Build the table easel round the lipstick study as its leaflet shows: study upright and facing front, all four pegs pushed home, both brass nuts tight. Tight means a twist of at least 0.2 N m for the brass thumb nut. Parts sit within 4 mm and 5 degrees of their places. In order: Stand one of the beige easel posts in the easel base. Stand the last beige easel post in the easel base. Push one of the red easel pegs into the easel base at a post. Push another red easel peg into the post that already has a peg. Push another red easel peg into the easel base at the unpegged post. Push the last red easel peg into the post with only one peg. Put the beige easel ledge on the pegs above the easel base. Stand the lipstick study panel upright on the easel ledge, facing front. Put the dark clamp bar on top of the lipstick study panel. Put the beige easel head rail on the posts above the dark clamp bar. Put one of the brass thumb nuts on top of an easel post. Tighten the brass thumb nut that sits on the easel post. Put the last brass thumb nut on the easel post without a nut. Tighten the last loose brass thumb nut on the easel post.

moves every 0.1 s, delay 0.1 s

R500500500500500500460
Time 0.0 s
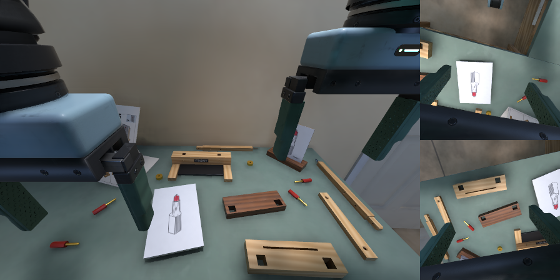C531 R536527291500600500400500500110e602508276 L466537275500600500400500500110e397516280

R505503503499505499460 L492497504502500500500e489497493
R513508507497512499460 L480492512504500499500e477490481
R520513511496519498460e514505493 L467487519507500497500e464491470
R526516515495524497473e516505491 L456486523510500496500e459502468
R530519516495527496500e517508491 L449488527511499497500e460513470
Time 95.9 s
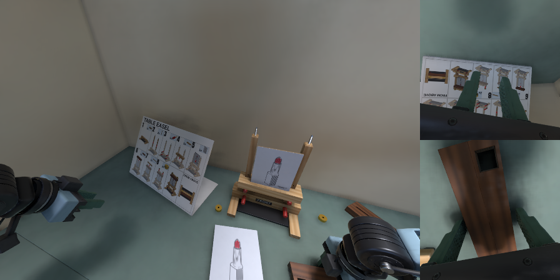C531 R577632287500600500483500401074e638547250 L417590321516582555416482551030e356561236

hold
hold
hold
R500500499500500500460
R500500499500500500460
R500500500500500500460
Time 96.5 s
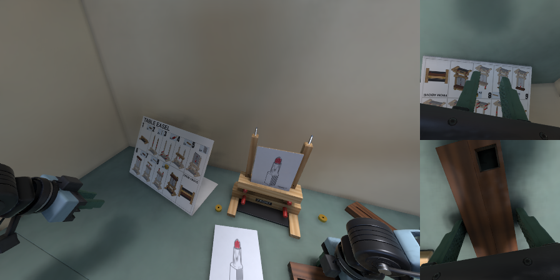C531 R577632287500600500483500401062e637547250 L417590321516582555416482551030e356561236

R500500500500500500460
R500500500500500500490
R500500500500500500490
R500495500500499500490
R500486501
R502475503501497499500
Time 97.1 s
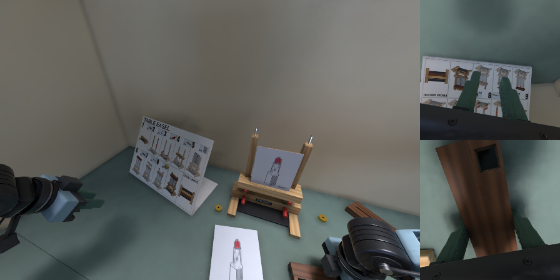C531 R577629287500600500484500401059e638546249 L417590321516582555416482551030e356561236

R505467506501493498500
R509462511501489497500e502485495
R511458517501484496500
R512456520501481495500
R514455521500479495500
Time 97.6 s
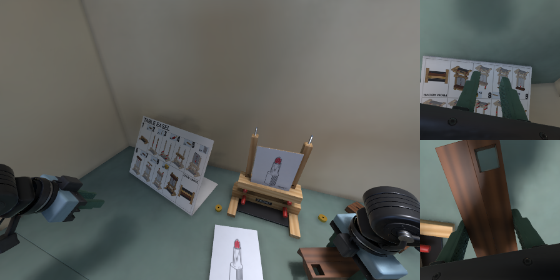C531 R581611293505600503505503400059e639541246 L417590321516582555416482551030e356561236

R513456522500477495500
R510458522500476495500
R508459523499476495500e495483508
R507459524499476495500e492482511
R506458525499475495500e491482512
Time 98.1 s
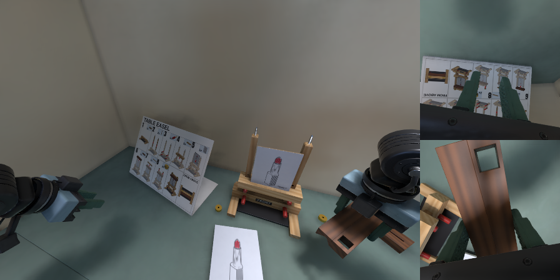C531 R587587305512599506548499412059e637533248 L417590321516582555416482551030e356561236

R506458526498475496500e488482515
R505459527498476496500e487481515
R502460526498476496500
R500462526497475496500
R499462527497474496500
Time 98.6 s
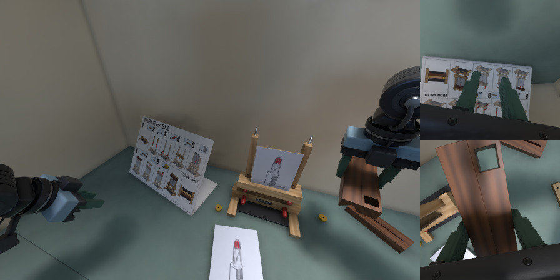C531 R589564320516598509582491444059e631523256 L417590321516582555416482551030e356561236

R496463528497474497500
R493465527496474497500
R492468526496474497500
R491470525496474498500
R490474523496473498500e474485518
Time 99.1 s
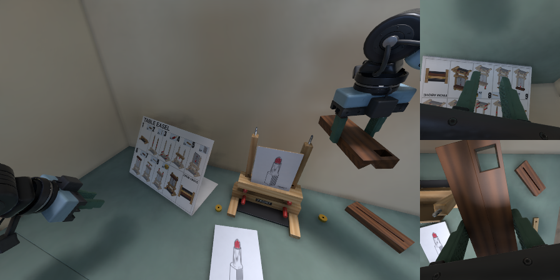C531 R586543336516598509599484496059e616513269 L417590321516582555416482551030e356561236

R487476522496472498500e473485516
R484479521495472499500
R482482519495472500500
R479488515495472501500
R476494511495472501500
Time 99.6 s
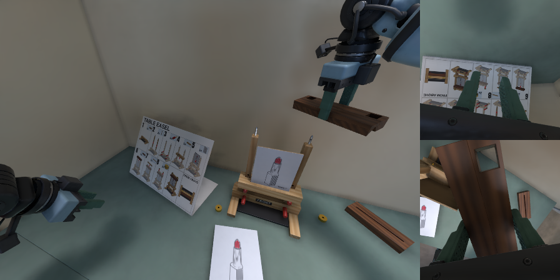C531 R577533347512599507586486549059e601508278 L417590321516582555416482551030e356561236

R472499508495473502500
R469504504496473503500
R468509501496474504500
R467513497496476504500
R469518495497479504500
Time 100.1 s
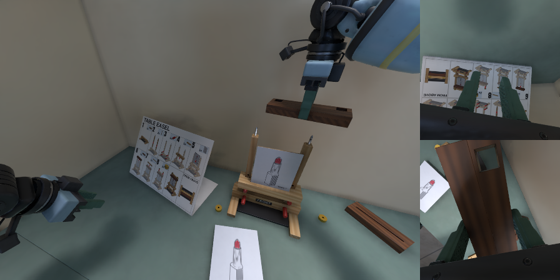C531 R560536348504600503552496585059e592510284 L417590321516582555416482551030e356561236

R474522494498483504500
R483523494498489503500
R491522496499494501500
R496519498499497501500
R499517499e506505499
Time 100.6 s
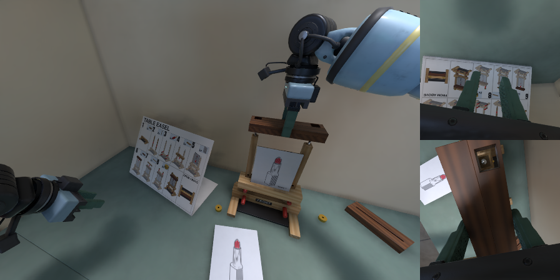C531 R551547346500600501534500594059e594515286 L417590321516582555416482551030e356561236

R500512499
hold
R500500500
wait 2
R500500499
R499501498
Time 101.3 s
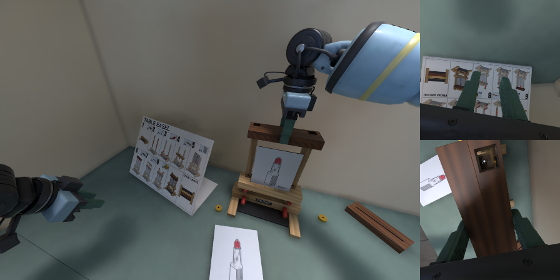C531 R551552346499600500534500594059e595517286 L417590321516582555416482551030e356561236

R499502498
R500504499
R501505500
R501505500
R500505500
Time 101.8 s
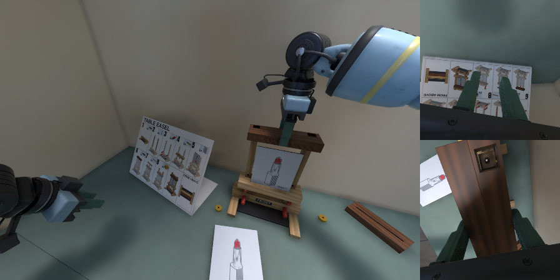C531 R551554345499600500534500594059e596518286 L417590321516582555416482551030e356561236

R500505500
R500505500
R500506500
R500506500
R500505500
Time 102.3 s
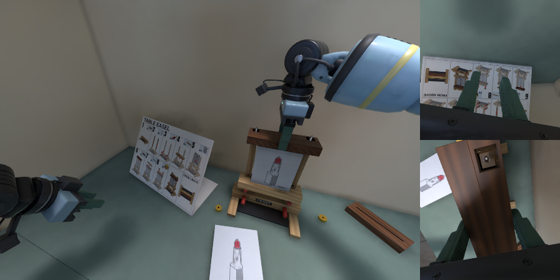C531 R551557345499600500534500594059e597519286 L417590321516582555416482551030e356561236

R500505501
R500505501
R501505500
R501505500
R500506500
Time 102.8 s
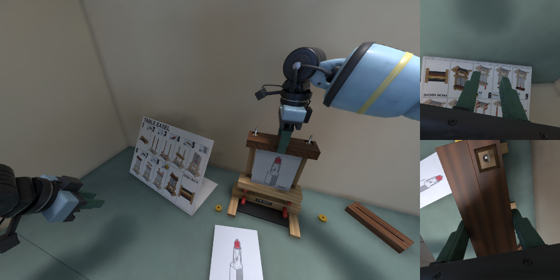C531 R551560345499600500534500594059e598521286 L417590321516582555416482551030e356561236

R500506500
R500505500
R500505500
R500504500
R500502500
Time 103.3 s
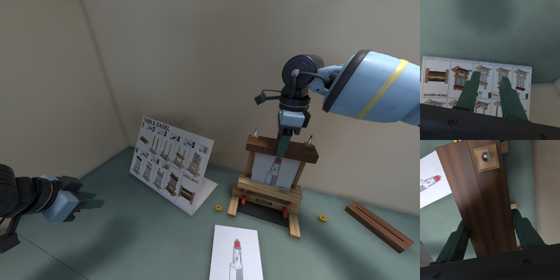C531 R551563345499600500534500594059e599522286 L417590321516582555416482551030e356561236

hold
hold
R500502501500500500516
hold
hold
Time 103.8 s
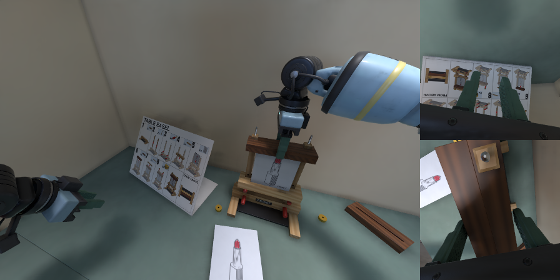C531 R551564346500600500534500594075e598523286 L417590321516582555416482551030e356561236

hold
R501497500
R501489500
R502480500501501500500
R509474498500501499500
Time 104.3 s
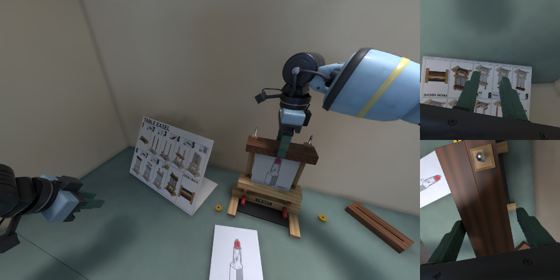C531 R552559346499600500534500594075e598521286 L417590321516582555416482551030e356561236

R519473496499502498500
R532476494499505498500
R544482492498508497500
R551493489495513497500e520492484
R552504485494516496500e522493482
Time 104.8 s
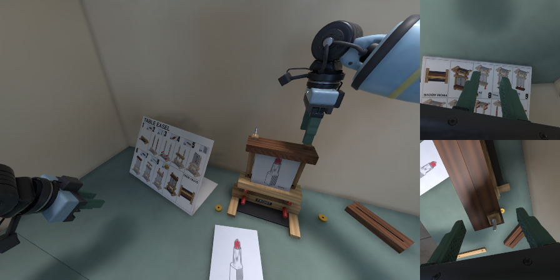C531 R571549342504600496547502588075e605516280 L417590321516582555416482551030e356561236

R550514481493518496500e525502482
R548523478492519496500
R546532475492519496500
R543537473492519496500
R540539471491519496500
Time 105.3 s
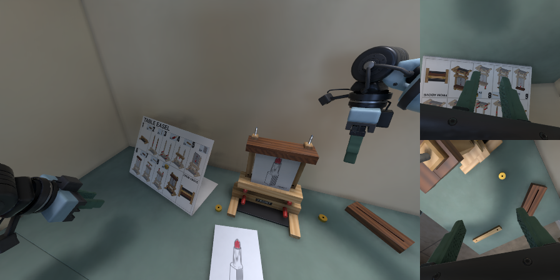C531 R597562329507598480575509565075e620522269 L417590321516582555416482551030e356560236

R538541470491518496500
R535542470492518497500
R532543469491518497500e519518479
R531541467491518497500e517516479
R529540466491518497500e516517478
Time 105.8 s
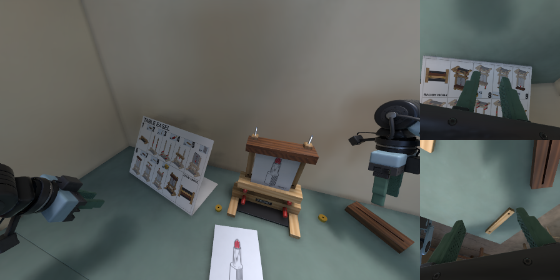C531 R617586312502592462594512533075e632533258 L417590321516582555416482551030e356561236

R527540464490518496500e513516481
R526540463489519496500e512517481
R524539463489519497500e510517483
R524537462488519497500
R523533461487519497500
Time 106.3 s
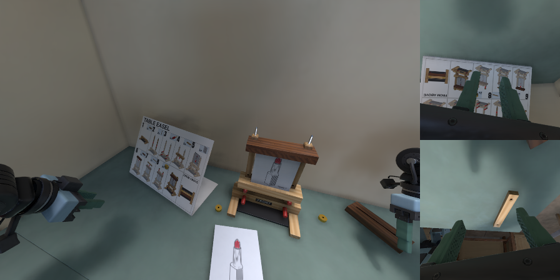C531 R631608291491582444600508496075e638542248 L417590321516582555416482551030e356561236

R521528461488518497500
R517523465490516497500
R512520470492513498500
R507516476494508499500
R502512483496505499500
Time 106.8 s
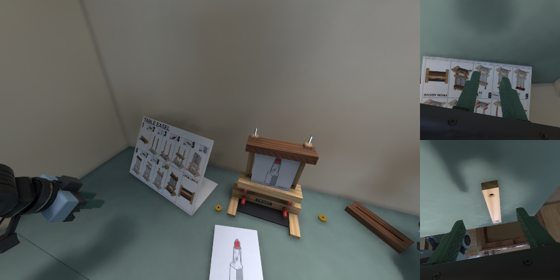C531 R639620273477572434595501468075e641548240 L417590321516582555416482551030e356561236

R500507492
R500502498
hold
hold
R499504497500500500464
R497508493
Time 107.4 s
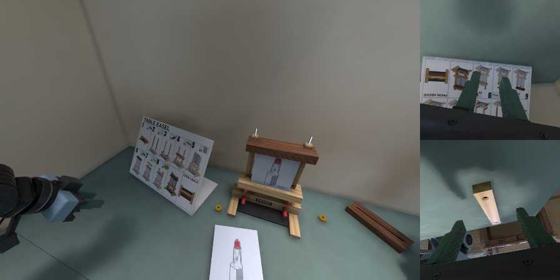C531 R639622271476571434594500466075e641548239 L417590321516582555416482551030e356561236

R496511489
R496513487
R496514487
R496512488
R497510491
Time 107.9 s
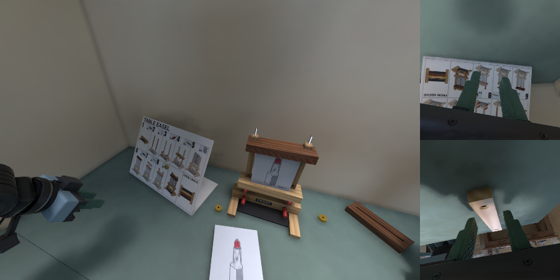C531 R637629264476571434594500466039e642550235 L417590321516582555416482551030e356561236

R498508493
R499504497
R499501499
hold
hold
R500500500500500500460
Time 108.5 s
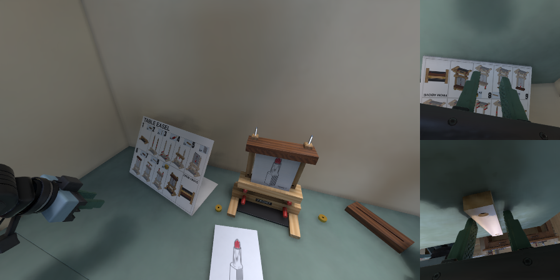C531 R636632262476571434594500466039e643550234 L417590321516582555416482551030e356561236

hold
hold
hold
R500498501
R498491502501501500500
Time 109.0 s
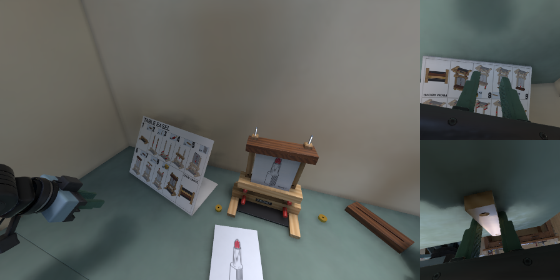C531 R636631262476571434594500466025e643550234 L417590321516582555416482551030e356561236

R495482504502502500500
R489475510503504499500
R482470517505507498500
R476465526507510498500
R472462532508513498500
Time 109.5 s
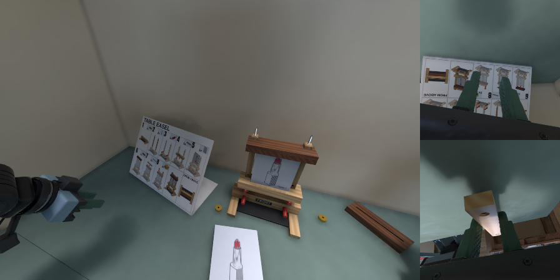C531 R630619268473576441591500458025e644548229 L417590321516582555416482551030e356561236

R470459534508514498500
R469457534507515499500
R469455533506516500500
R471454530505516501500
R472454529504516501500
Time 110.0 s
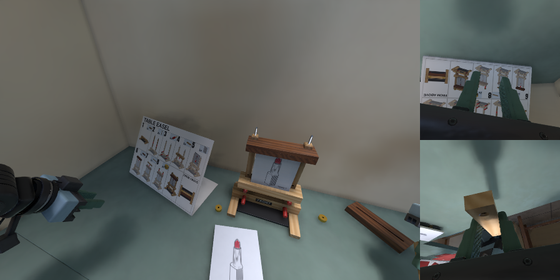C531 R615598285462584460577505437025e644545231 L417590321516582555416482551030e356561236

R472453530503517502500e497486513 Le500501500
R471454532503518503500e495483516
R470454533502518503500
R469455534501518503500
R469455535500518504500
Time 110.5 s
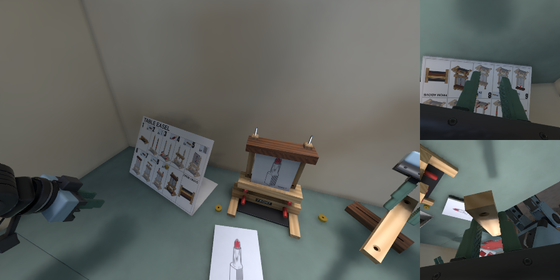C531 R599572302450584480553511416025e641537239 L417590321516582555416482551030e356561236

R468457535499519504500
R467460535499520505500
R467463536499521506500
R467466537498522506500e485479520
R466471538496522506500e483480521
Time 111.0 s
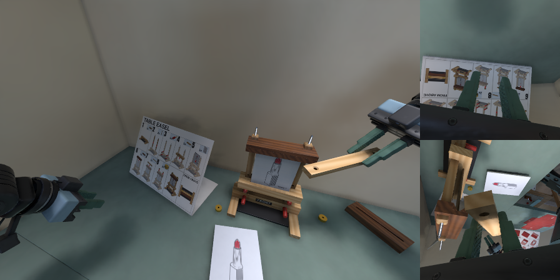C531 R579547324438578501513512402025e633525254 L417590321516582555416482551030e356561236

R467477538496522506500
R470488537496522507500
R474497533496520506500
R481506526497515505500
R488511517498510503500
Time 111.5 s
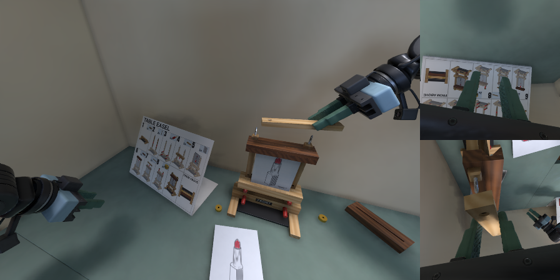C531 R562539343434572520473503404025e625520263 L417590321516582555416482551030e356561236

R495514509499506502500
R498512504
R500508502
R500503500
hold
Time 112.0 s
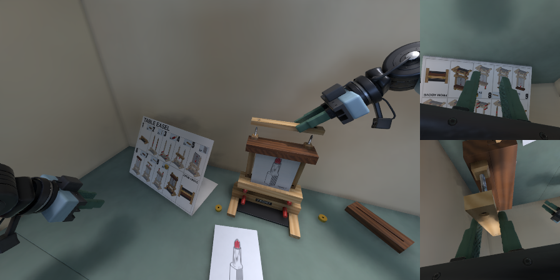C531 R560544347434571524466501406025e625522264 L417590321516582555416482551030e356561236

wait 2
R500501499
R499502499
R499503499
R500504499
R500505500
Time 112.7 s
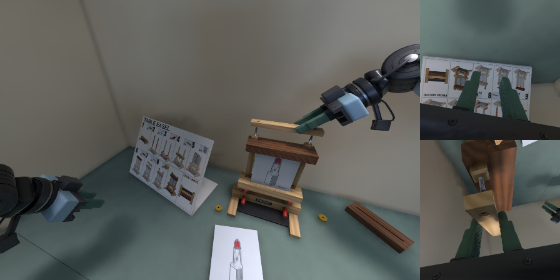C531 R559545346434571524466501406025e625523264 L417590321516582555416482551030e356561236

R500506500
R500506500
R500505500
R500505500499500500500
R499505500
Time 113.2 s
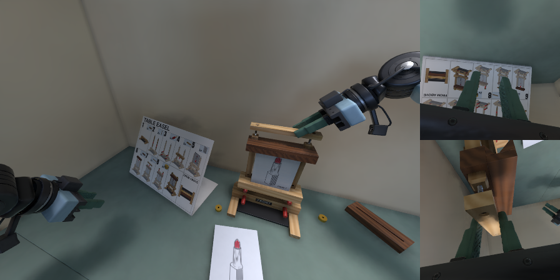C531 R559548346434571524466500406025e626524264 L417590321516582555416482551030e356561236

R499506500
R500506500
R500505500
R500505500
R500505500
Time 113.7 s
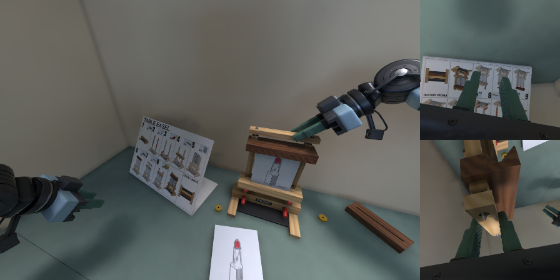C531 R559551346434571524466500406025e626525264 L417590321516582555416482551030e356561236

R500505499
R500504499
hold
hold
R500501500500500500529
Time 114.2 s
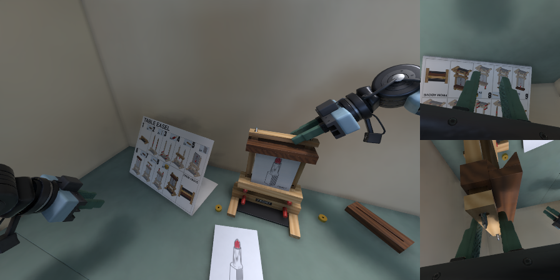C531 R559553346434571524466500406025e627526263 L417590321516582555416482551030e356561236

hold
hold
hold
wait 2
R502498499
R508492497
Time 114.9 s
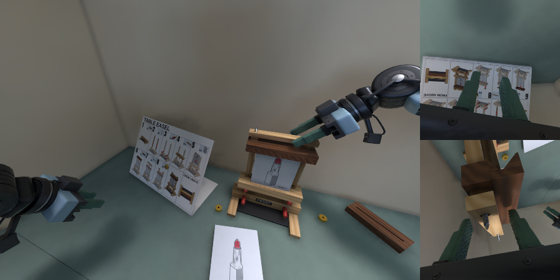C531 R559553346434571524466500406054e627526263 L417590321516582555416482551030e356561236

R516486495500499499500
R524483492501497497500e504492491
R530485490502493494500
R535491488503489491500
R537499487504484487500
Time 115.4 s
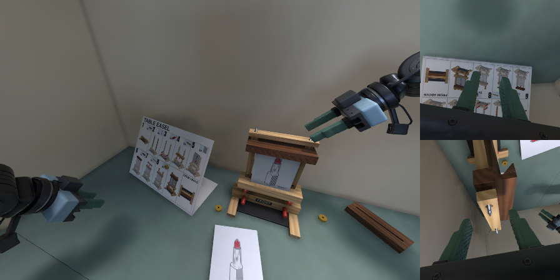C531 R571546342437575521473504404054e629523259 L417590321516582555416482551030e356561236

R535507488506480485500
R529517490506477484500
R523527493506475484500
R517534495506474485500
R513539497506474486500
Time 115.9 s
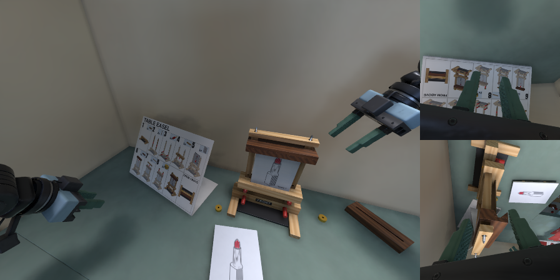C531 R588555337454589507518517403054e629525260 L417590321516582555416482551030e356561236

R510543497505475487500e499506504
R508546498505475488500
R508548499505476488500
R508551498504477489500
R509552497504478490500
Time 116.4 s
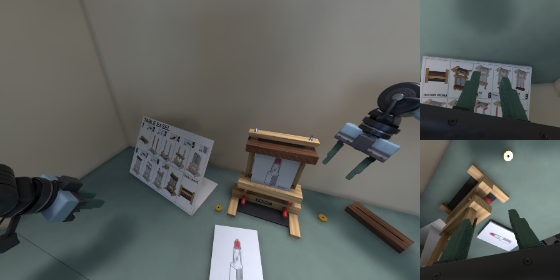C531 R593580335475597499564516425054e629531262 L417590321516582555416482551030e356561236

R512552497504479490500
R514551496503480491500e501512501
R514550495503481491500
R513547496503484492500
R511542497502487494500
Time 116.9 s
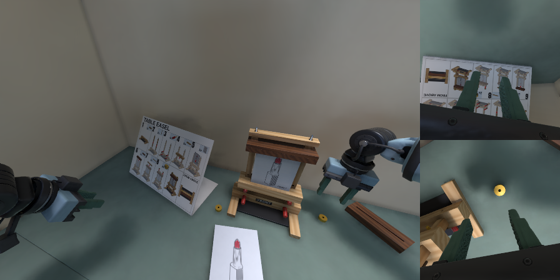C531 R600608333493600499590506456054e630539263 L417589321516582555416482551030e356561236

R508536498501490495500
R504527500501494497500
R502518500501497498500
R501508500
hold
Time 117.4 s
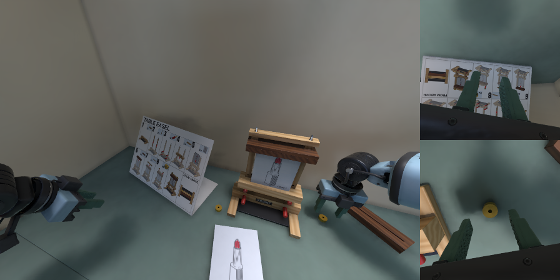C531 R603624332500600500595500469054e629543264 L417589321516582555416482551030e356561236

R500500500
hold
R500503500500500500486
R500508500
R500514500
R500517500
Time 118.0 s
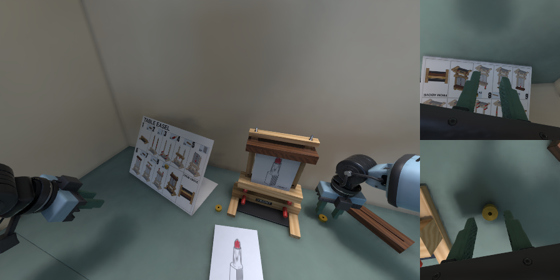C531 R603625333500600500595500469040e629544265 L417589321516582555416482551030e356561236

R500516500e497503504
R499513499
R499508500
hold
hold
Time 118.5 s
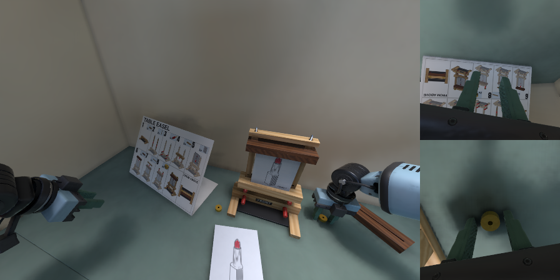C531 R603633332500600500595500469040e627546267 L417590321516582555416482551030e356561236

hold
R500499501
R501498502
R501498502
hold
hold
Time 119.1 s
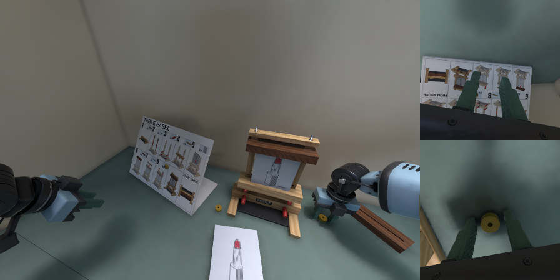C531 R603633333500600500595500469040e627546267 L417590321516582555416482551030e356561236

R500500500500500500460
hold
hold
hold
R500498500
R500489500
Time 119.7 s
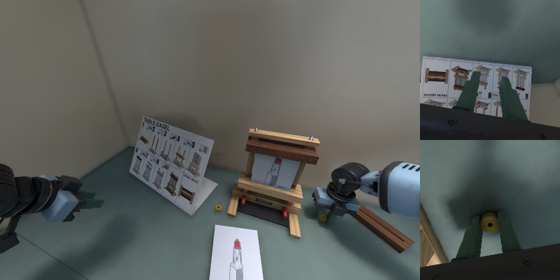C531 R603632333500600500595500469023e627546267 L417590321516582555416482551030e356561236

R499478501
R498466502
R497456502499501499500
R498447501499500499500
R498441501499498499500e500476495
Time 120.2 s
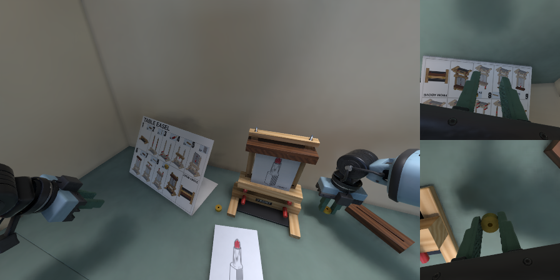C531 R602615334501600500595499469023e629539264 L417590321516582555416482551030e356561236

R498439503499496499500e497474499
R495439505498493499500
R491441507498491499500
R487442508499490499500
R486441507499489499500
